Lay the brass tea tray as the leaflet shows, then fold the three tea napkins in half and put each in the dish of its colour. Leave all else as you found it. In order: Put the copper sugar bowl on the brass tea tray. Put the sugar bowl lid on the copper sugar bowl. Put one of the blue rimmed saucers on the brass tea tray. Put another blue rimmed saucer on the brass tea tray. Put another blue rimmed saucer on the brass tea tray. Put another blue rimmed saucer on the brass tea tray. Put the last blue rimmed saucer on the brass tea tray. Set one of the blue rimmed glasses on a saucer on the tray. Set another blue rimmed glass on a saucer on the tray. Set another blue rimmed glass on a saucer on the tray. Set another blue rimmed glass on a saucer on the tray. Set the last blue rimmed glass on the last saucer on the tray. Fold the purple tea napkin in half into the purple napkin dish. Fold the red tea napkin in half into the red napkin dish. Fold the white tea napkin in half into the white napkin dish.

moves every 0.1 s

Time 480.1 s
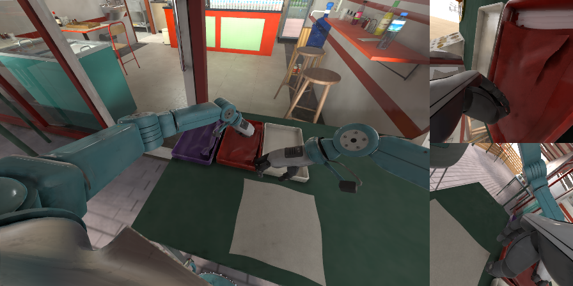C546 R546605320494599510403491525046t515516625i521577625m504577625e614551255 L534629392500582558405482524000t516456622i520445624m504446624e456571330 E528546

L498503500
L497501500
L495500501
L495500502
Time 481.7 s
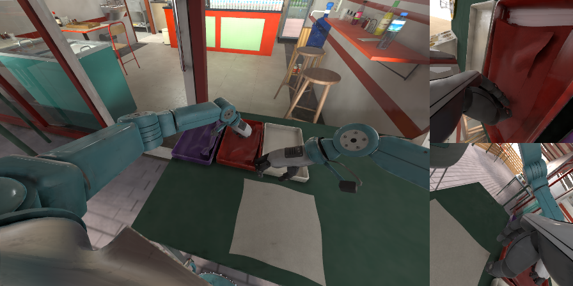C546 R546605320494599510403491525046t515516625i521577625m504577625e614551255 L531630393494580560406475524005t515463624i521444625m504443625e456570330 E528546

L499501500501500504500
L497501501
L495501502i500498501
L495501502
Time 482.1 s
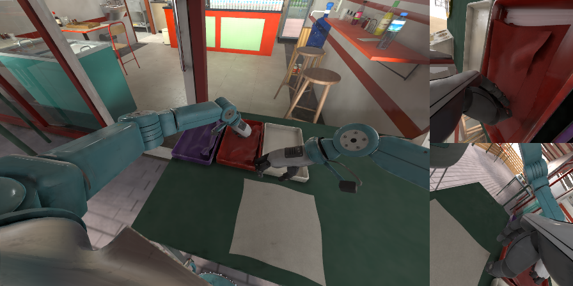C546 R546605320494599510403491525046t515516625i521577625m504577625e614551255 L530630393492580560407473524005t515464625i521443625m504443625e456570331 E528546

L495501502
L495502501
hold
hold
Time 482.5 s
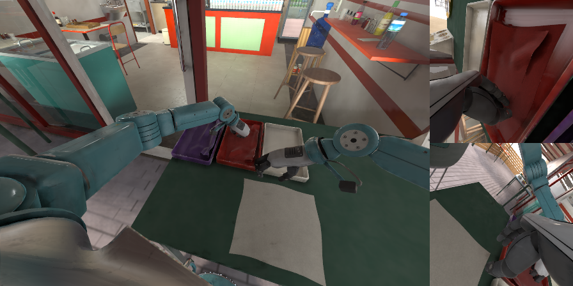C546 R546605320494599510403491525046t515516625i521577625m504577625e614551255 L528630393492580560407473524006t515464625i521443625m504443625e455570331 E528546

hold
L498502501500500501500
L496501501500500502500i500498501
L495501502501500502500
L496502502501500502500
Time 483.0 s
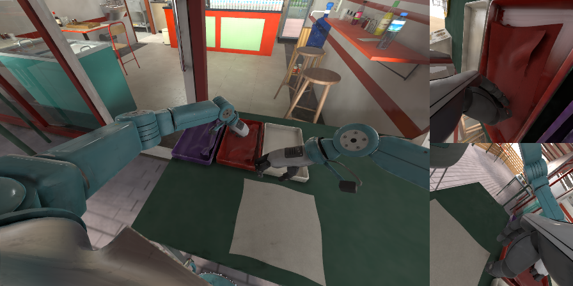C546 R546605320494599510403491525046t515516625i521577625m504577625e614551255 L527629394490579561407471523006t515464625i521443626m504443625e454570331 E528546

L496502501500500502500
L495502501500500503500i500498500
L495502501
L495502501501500502500
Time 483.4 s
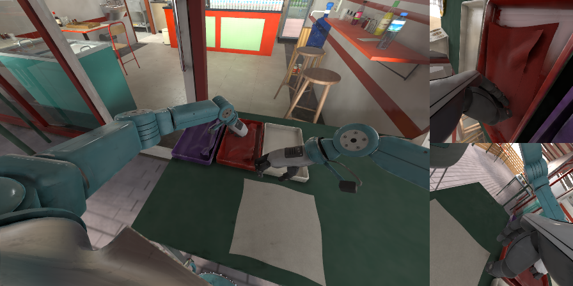C546 R546605320494599510403491525046t515516625i521577625m504577625e614551255 L525629394488578561408468523006t515464625i521442625m504443625e454569331 E528546

L495502501501500502500i501499500e498496502
L496502501500500502500e499496502
hold
L499501501500500501500
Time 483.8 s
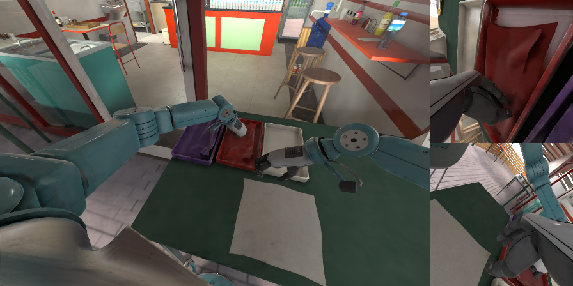C546 R546605320494599510403491525046t515516625i521577625m504577625e614550255 L524629394487578561409466523006t515464625i521443625m504443625e453568332 E528546

hold
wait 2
L501501500500500499500
L502501499499500498500i500498501
L503501499499500498500
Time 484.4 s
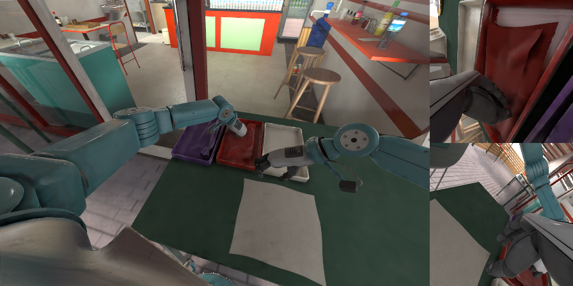C546 R546605320494599510403491525046t515516625i521577625m504577625e614550255 L524629394487578561408467523005t515464625i521444625m504443625e453568331 E528546

L503501499499500498500
L504501499499500498500i500497501
L504501499499500497500
L505501499500500497500i500496501
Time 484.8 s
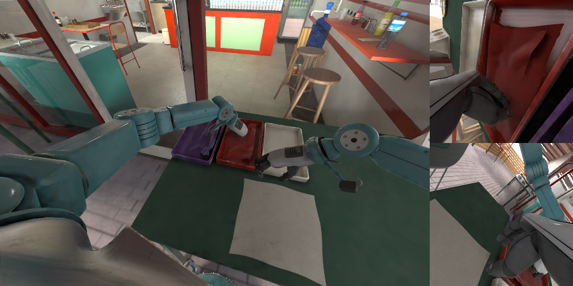C546 R546605320494599510403491525046t515516625i521577625m504577625e614550255 L526629394490579560408470524005t515464625i521444625m504443625e454569331 E528546

L504500499500500497500
L503496500
L502492501499500498500i501496501
L507487503499500496500i500499501
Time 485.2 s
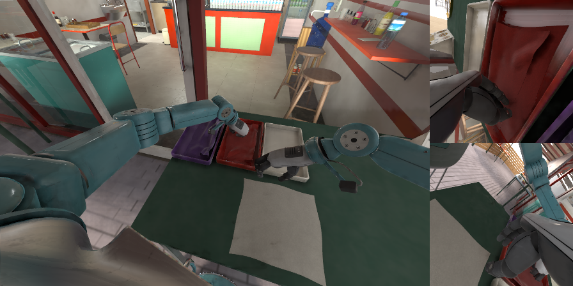C546 R546605320494599510403491525046t515516625i521577625m504577625e614550255 L527628394492580560407473524007t515464625i521440626m504443625e453569331 E528546

L513485504499500495500i500502500
L523485506498500494500i500503499
L530488507498500494500
L529493506499500494500
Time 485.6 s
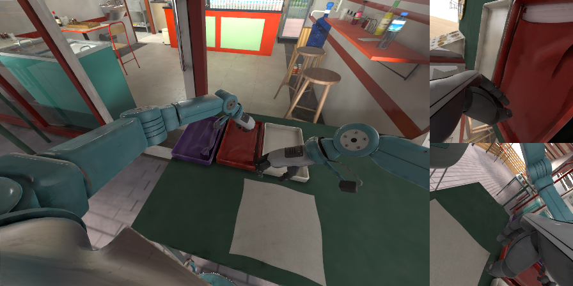C546 R546605320494599510403491525046t515516625i521577625m504577625e614550255 L536622396499582558405481524006t516464625i521443625m504443625e461567331 E528546

L522496505499500495500
L511498503
L504499501
hold
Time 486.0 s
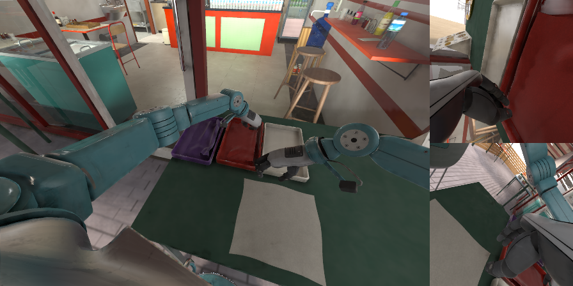C546 R546605320494599510403491525046t515516625i521577625m504577625e614550255 L542621397502582557404486524006t516464625i521443625m504443625e467566330 E528546

hold
L505505500500500498500
L510510501499500496500
L513513500
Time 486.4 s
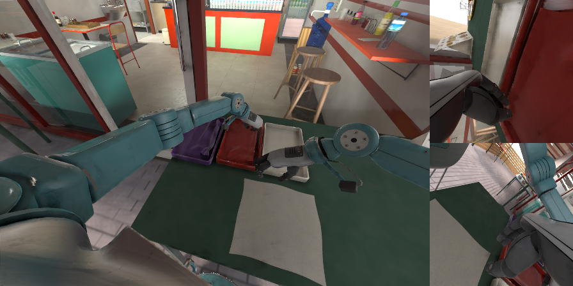C546 R546605320494599510403491525046t515516625i521577625m504577625e614550255 L544624398505583556404489525006t516464625i521443625m504443625e470567329 E528546

L511513499
L507512499
L503510499
L500508500
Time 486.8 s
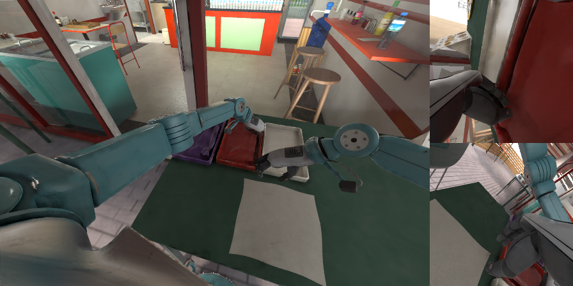C546 R546605320494599510403491525046t515516625i521577625m504577625e614550255 L547629397505583556404490525006t516464625i521443625m504443625e476568327 E528546

L499505500
L497502501
L496501501
L495500501
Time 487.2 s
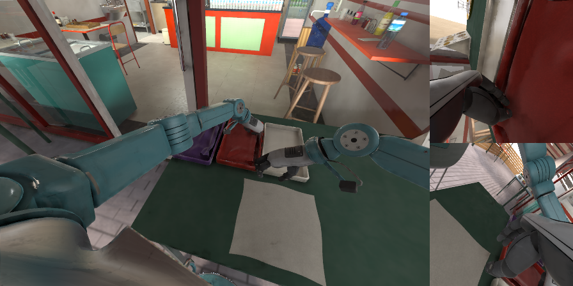C546 R546605320494599510403491525046t515516625i521577625m504577625e614550255 L546630397505583556404490525006t516464625i521443625m504443625e476569326 E528546

L496500501
L496500501
L495500502
L495499502
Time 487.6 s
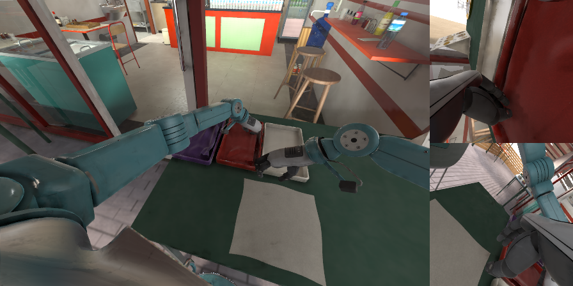C546 R546605320494599510403491525046t515516625i521577625m504577625e614550255 L544630398505583556404489524006t516464625i521443625m504443625e474569327 E528546

L496499501
L496500501
L495501501
L495501501
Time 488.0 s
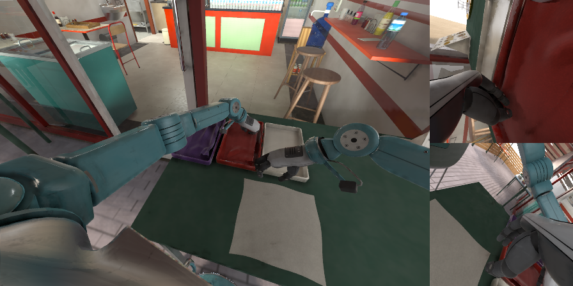C546 R546605320494599510403491525046t515516625i521577625m504577625e614550255 L542629398505582556404489525006t516464625i521443625m504443625e472570328 E528546

L495500501
L495500501
L495500501
L495500502
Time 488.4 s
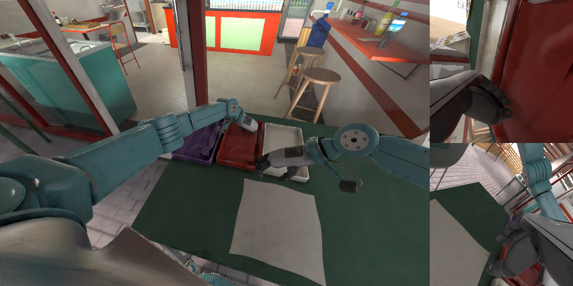C546 R546605320494599510403491525046t515516625i521577625m504577625e614550255 L540629399505583556404489525006t516464625i521443625m504443625e470570328 E528546

L495500502
hold
hold
hold
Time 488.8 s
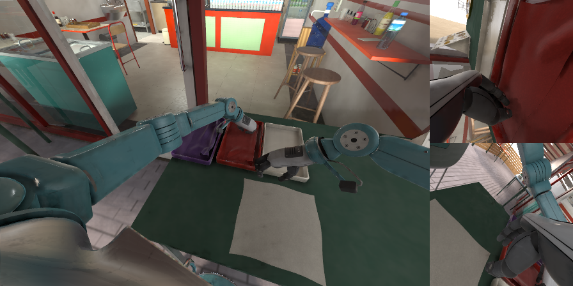C546 R546605320494599510403491525046t515516625i521577625m504577625e614550255 L539630399505583556404490525006t516464625i521443625m504443625e469570328 E528546

L495496499497500501500t500503500i500497500m500497500
L489492498493499502500
L483492498491499502500t500506500i500494500m500494500
L481495498490499503500t500502500i500498500m500498500
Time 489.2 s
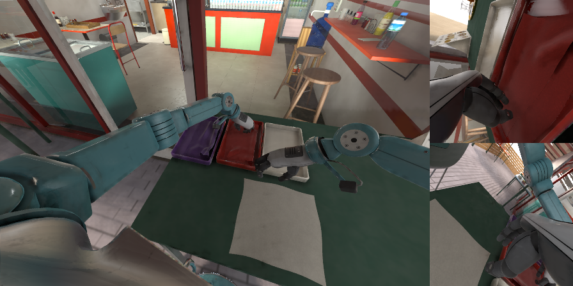C546 R546605320494599510403491525046t515516625i521577625m504577625e614550255 L534627398503588548404490525014t515468625i521439625m504438625e466569330 E528546

L483499499490499503500t500505500i500496500m500496500
L488502499491499502500t500503500i500497500
L493505498494499501500
L497506499
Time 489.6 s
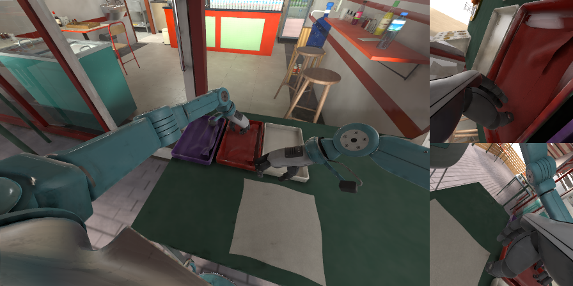C546 R546605320494599510403491525046t515516625i521577625m504577625e614550255 L529628397500592539404490524020t515471625i521435625m504436625e468566330 E528546

L499506500
L501505500
L502503500
L503502500
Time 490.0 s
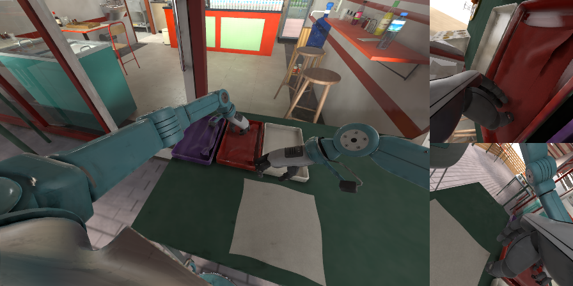C546 R546605320494599510403491525046t515516625i521577625m504577625e614550255 L530630397500592539404490524020t515471625i521437625m504436625e470567330 E528546

L504501499
L504501499i500497501
L504501499
L504501499
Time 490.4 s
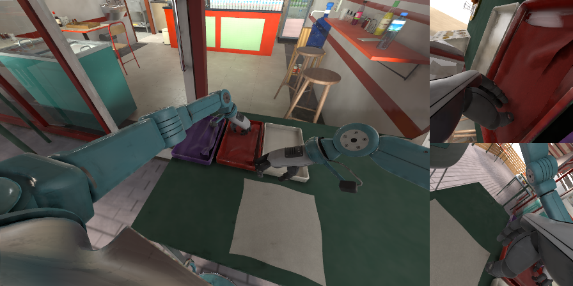C546 R546605320494599510403491525046t515516625i521577625m504577625e615550255 L531630397500592539403490524020t515471625i521437625m504436625e471566329 E528546

L504501499i500496502
L504501499
L502499499500500499500
L500497500499500497500t500502500i500494501m500498500
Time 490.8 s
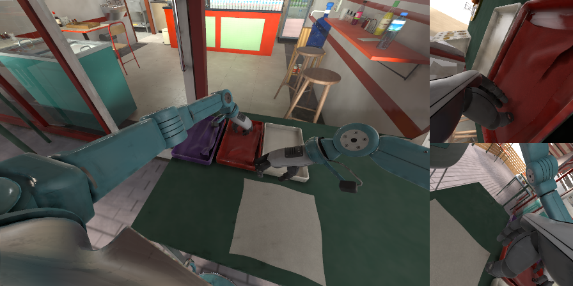C546 R546605320494599510403491525046t515516625i521577625m504577625e614550255 L532629396501592538403491524021t515471625i521434626m504435625e472566329 E528546

L496497501498500494500t500504500i500493500m500496500
L495497501498500491500t500501500i500498499m500498500
L494499502498500491500t500506500i500496499m500494500
L495501502498500492500i500498499
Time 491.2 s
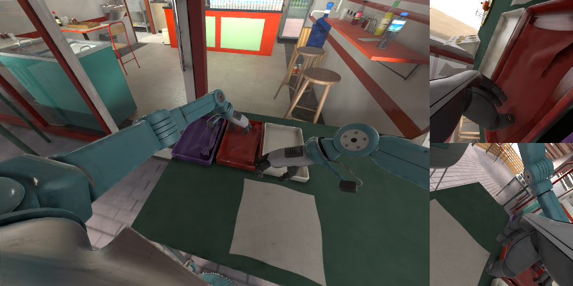C546 R546605320494599510403491525046t515516625i521577625m504577625e615550255 L531628397512593536403503524030t515475625i521429626m504431625e467568329 E528546

L497503501498500492500
L498505500498500492500t500502500
L499505500498500492500
L499504500498500493500
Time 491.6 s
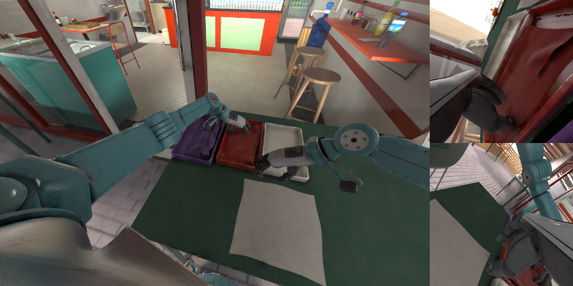C546 R546605320494599510403491525046t515516625i521577625m504577625e615550255 L531630397522592533404515524035t515478624i521428625m504428626e467570329 E528546

L499503500498500496500
L500504500
hold
hold
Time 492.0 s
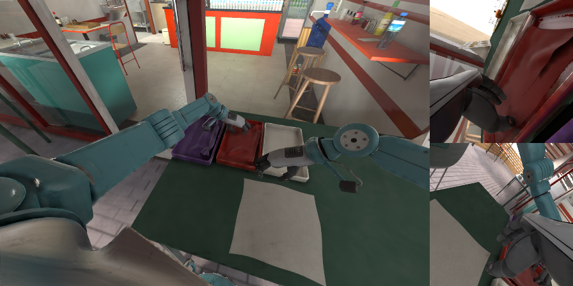C546 R546605320494599510403491525046t515516625i521577625m504577625e614550255 L531630397524591532404517524035t514478624i521428625m504428626e469569329 E528546

Lt502501500
L500504499500500501500
L501505499501500504500
L501505498502500506500
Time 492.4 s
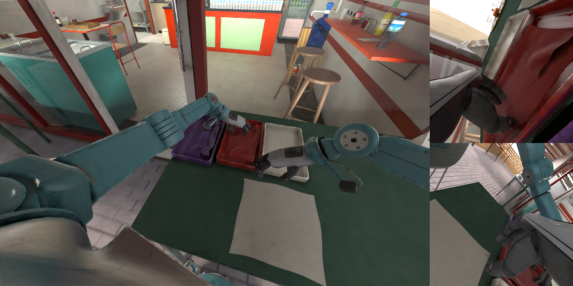C546 R546605320494599510403491525046t515516625i521577625m504577625e615550255 L531630397521592534404513524035t514478624i521428625m504428626e469569329 E528546

L501505499502500507500t503501501
L500504499501500505500
hold
L499504500500500501500t504501500
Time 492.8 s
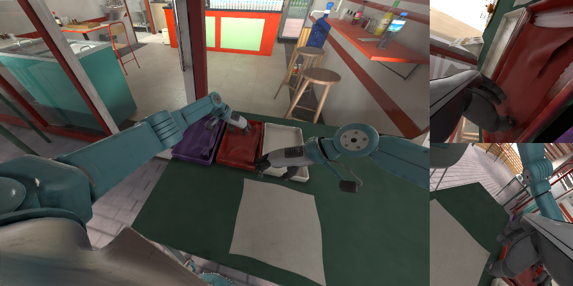C546 R546605320494599510403491525046t515516625i521577625m504577625e614550255 L531630397516592535403507524035t514478624i521428625m504428626e468569329 E528546

hold
hold
L500504499500500502500t504502501
L501504500500500504500
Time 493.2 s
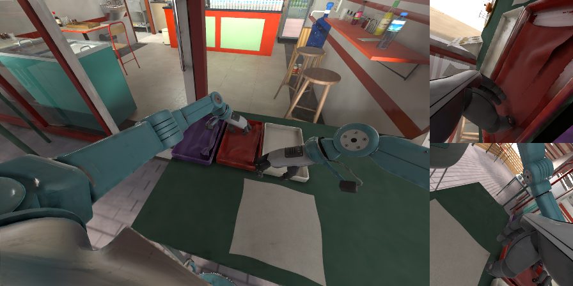C546 R546605320494599510403491525046t515516625i521577625m504577625e615550255 L531630397514592536403505524034t515477624i521428625m504428626e469569329 E528546

hold
L500504499500500502500t502499500i500502500m500502500
L498504500t500496499
L497504500t501487497i500507499m500505499
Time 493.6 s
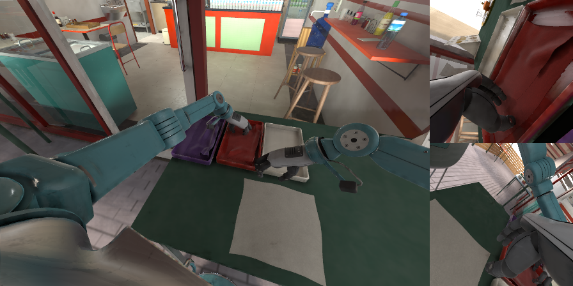C546 R546605320494599510403491525046t515516625i521577625m504577625e615550255 L531630397512593536403503524032t516476624i521428625m504430625e470568329 E528546

L496504500t502475493i500515496m500508497
L495504501500500500500t503470489i500521494m500511496
L495504501t502477491i500517495m500509497
L496502501t501489496i500509498m500506499
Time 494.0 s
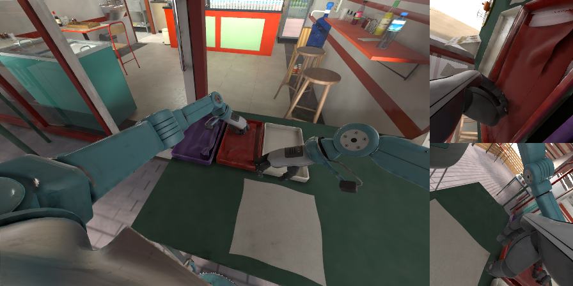C546 R546605320494599510403491525046t515516625i521577625m504577625e614550255 L530631397513592536403504524000t517452617i521443622m504441622e469569329 E528546

L497501501499500500500m500504500
L497502501t498517507i500493503m500495503
L497502501500500499500t498515506i500492503m500494503
L496502501t499505503i500498501m500498502
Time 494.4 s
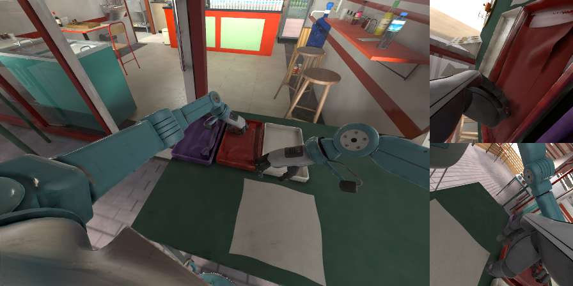C546 R546605320494599510403491525046t515516625i521577625m504577625e614550255 L529631398514592535403506525010t515464623i521440624m504437624e469568329 E528546

L497502500500500500500t501489497i500505499m500504499
L499501500t502484495i500508498m500506498
L500498500t501489496
L500494499t499513504i500495503m500498502
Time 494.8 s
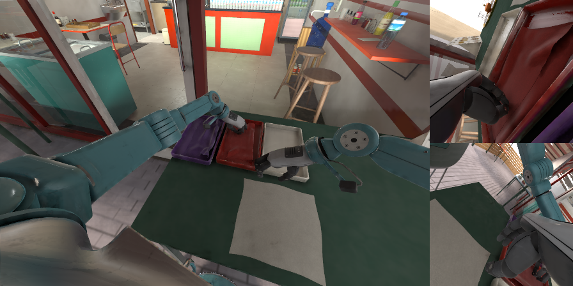C546 R546605320494599510403491525046t515516625i521577625m504577625e614550255 L528630398514593535403505524000t516454620i521443623m504443623e467569329 E528546

L502489498503500502500t499514504e483499504
L503486497505500505500i500496502e479498505
L505486496506500505500i500499500e482497505
L505489496505500504500
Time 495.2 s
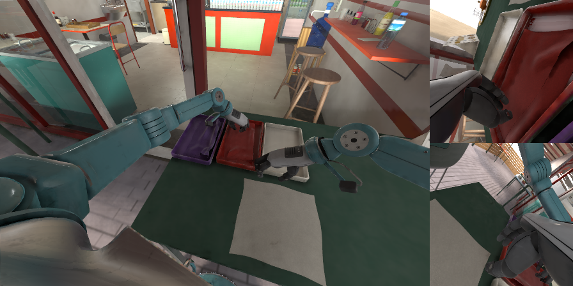C546 R546605320494599510403491525046t515516625i521577625m504577625e614550255 L530625397508591541403498524012t515467624i521439626m504440625e460568331 E528546

L503493498
L501497499501500500500
hold
L500500500
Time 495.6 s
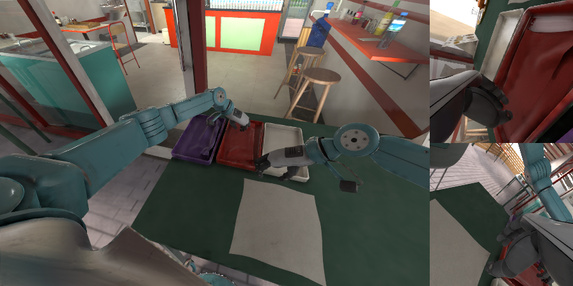C546 R546605320494599510403491525046t515516625i521577625m504577625e614550255 L530623396508590543403497524013t515467624i521439625m504440625e458568331 E528546

hold
R500500498t500497500i500503500m500503500 L501498497t500506500i500494500m500494500
R500502494 L503495492499500500500t500509500i500491500m500491500
R500503489499499499500 L504491487497500501500
R500504486e505496494 L506488483496499501500t500504500
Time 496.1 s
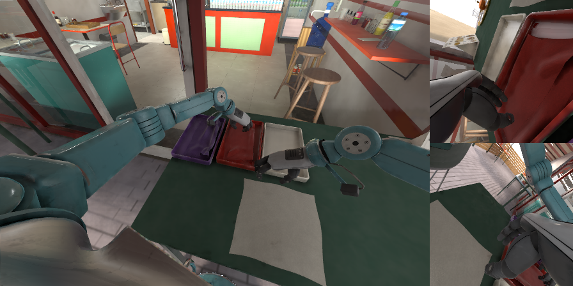C546 R546606317494599509403492524051t515514625i521580625m504580625e615550254 L531621393507591541403497524027t515474624i521432625m504432625e456568331 E528546

R500504484499499499500 L507485480495498501500t500503500i500498500m500497500
R500505482499498499500 L508485477495499500500t500507500i500493500m500493500
R500506479498498499500 L510486473494499500500t500511500i500489500m500489500
R499507477498498499500 L512489470493498501500
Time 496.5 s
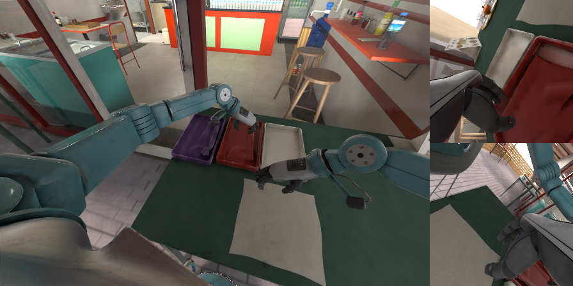C546 R546608310495600507403494522052t515513625i521580625m504580625e618550251 L535616384506593535403498522041t515481624i521425625m504425625e453566332 E528546

R500507476498498499500 L514493465493498501500
R500508475498498499500 L515497462493498501500
R501508475498498499500 L516500460492498501500
R500507474498497499500e507498489 L517500459492498501500
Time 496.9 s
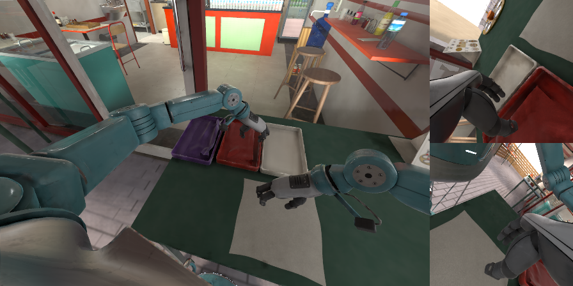C546 R546611300497600505402496520052t515513625i521580625m504580625e621550246 L541614368504597526402499519052t515486624i521420625m504420625e452567332 E528546

R501507475498497499500e507497490 L518501458492498501500
R501508475497498499500 L518501457493498501500
R500508476497498499500 L518502458493498501500
R500508477498498499500 L518503459493497500500e510503497
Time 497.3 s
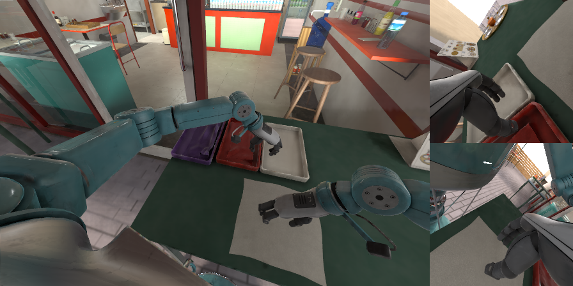C546 R547614289498600502401498516052t515513625i521580625m504580625e624550241 L548614350502599516401499516052t515486624i521420625m504420625e455568331 E528546

R500509479499497500500 L517504459493498500500
R501510480499497500500 L516503461494498501500
R500512482 L515506463494498501500
R501513484499498499500 L514509466494498500500
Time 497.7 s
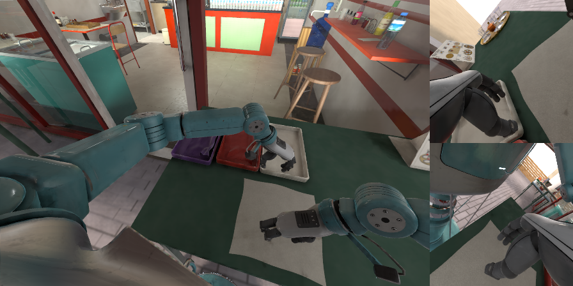C546 R547618281498600501401498513052t515513625i521580625m504580625e626552237 L555616334500600507401500513052t515486624i521420625m504420625e460571330 E528546

R500514486 L512514469495499500500
R500515489 L510520474496499500500
R500516492500499500500 L507523481497499500500
R500517495 L504523489
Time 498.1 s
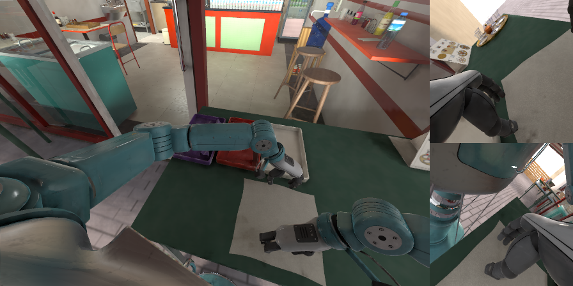C546 R547624276499600500401499511052t515513625i521580625m504580625e626555235 L560624323500600501401500511052t515486624i521420625m504420625e464576326 E528546

R500518498 L502520497
R500517500 L501518499
R501515500 L500514500
R501511500 L500511500
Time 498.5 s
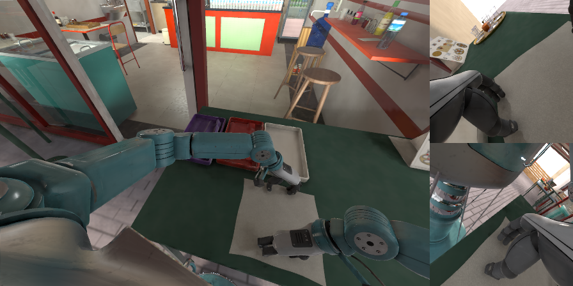C546 R547631275499600500401499511052t515513625i521580625m504580625e625559235 L560631322500600500401500511052t515486624i521420625m504420625e465580324 E528546

R500508499e499501503 L500507500
Re499499503
hold
hold
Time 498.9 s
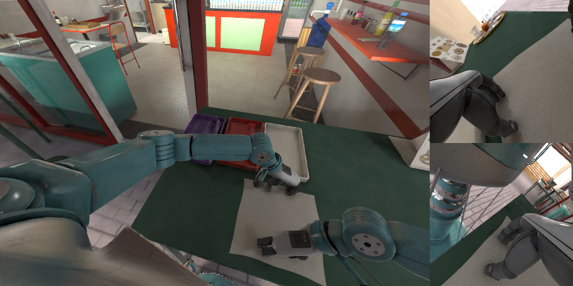C546 R547632276500600500401500511052t515513625i521580625m504580625e625558236 L561632322501600501401501511052t515487624i521420625m504420625e465580324 E528546

R502504499t501505500i500498500m500499500 L498503500t500495500i500502500m500501500
R503504499t501515498i500492499m500496499 L497504501t501486498i500508499m500504499
R503504499t502526495i499484497m500492498 L497504501t502475496i500516498m500508499
R503504499t503534491i499478496m500489498 L497504501t503466492i499521496m500512498
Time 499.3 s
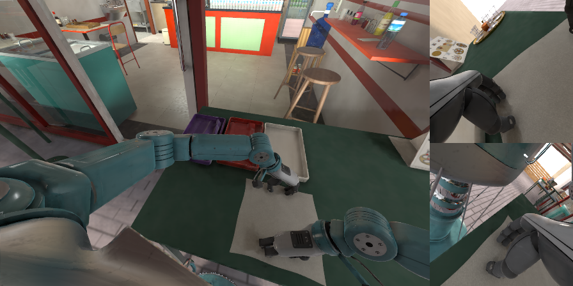C546 R548632275500600500401500511035t515521623i521569624m504575624e625558236 L560632322501600501401501511031t516472622i521427625m504425624e464580324 E528546

R502503500t503533491i499482496m500490498 L496503501t503472492i499520496m500511498
R501502500t503523493i500487497m500490499 L494503501t502482494i499518496m501511498
R504501500t500507499i500493499m500491500 L496502500t500495499i500507498
R504501499t499498502i500497500 L497501500t499502502i500503500m500504501
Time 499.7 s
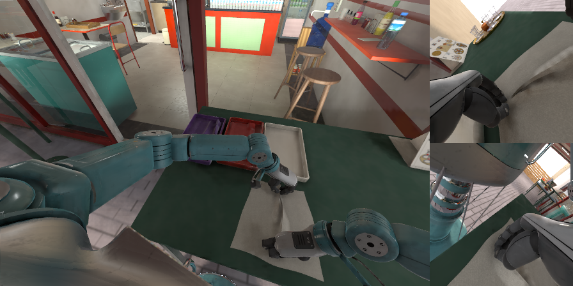C546 R549633275499600500401499511000t517547618i520557622m504565623e626558235 L559633322501600501401501511001t518455618i520440623m505437622e463581324 E528546

R504501499t498478507i501511504m500503503 L496502501t498506503i501502500
R504501499t498481506i501509503m500502503 L496502501t498506504i501501501
R505502499 L496502501t499507503i500499501m500499501
R504503499t499497502i500502502m500499502 L496502501t499511504i500495503m500499502
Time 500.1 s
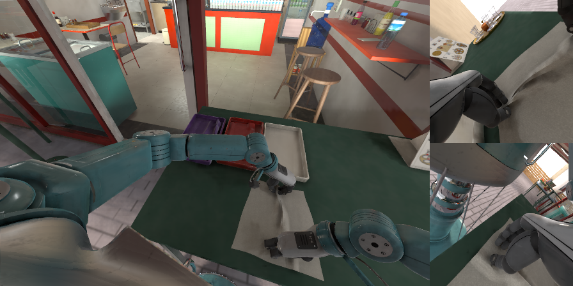C546 R550632275499600501401498511021t515530623i521565625m504568625e626558233 L558632322501600501401501511009t516462622i521439624m504437624e462581325 E528546

R504503500t500502500i500499500m500499500 L495502501i500496502
R505504500t501511497i500493498m501495498 Lt499505502i500498501
R506504499t502522493i499485495m501491497 L496504501t500497500i500501500
R506504499t503529488i499482493m501486496 L495504501t501486496i500508497m500505498
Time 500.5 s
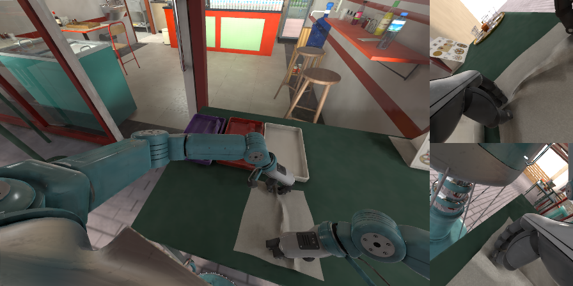C546 R551632275499600501401498511001t516544620i521556623m504565624e627558232 L557632322501600501401501511015t515466624i521438625m504434626e461581325 E528546

R505503499t503522490 L495504501t502476491i499515495m500509497
R504502500i500489495 L495504501t503472487i499518493m500512496
R504501500i499487495m500496499 L495503501
R504501500t503514493m500497499 L494504502i500517493m501507497
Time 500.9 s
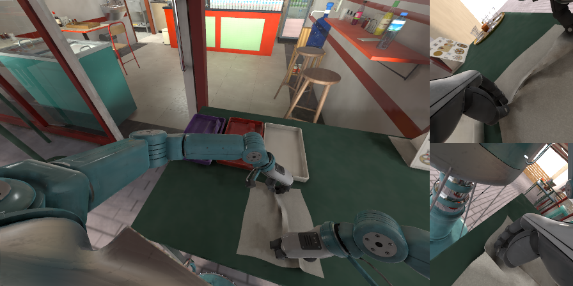C546 R552633275499600500401499511000t516550618i521557623m505556622e627558232 L556632322502600501401502511000t515456621i520441624m504442623e460581325 E528546

Ri499485494m500496499 Lt503479489i500518493
Rt503515493i500484494 Lm501506497
Rm500496499 Lt502479489
Rt503515493i499483494 Li498518493m500507498
Rt503516492i498483493m500495498 Lt502478489
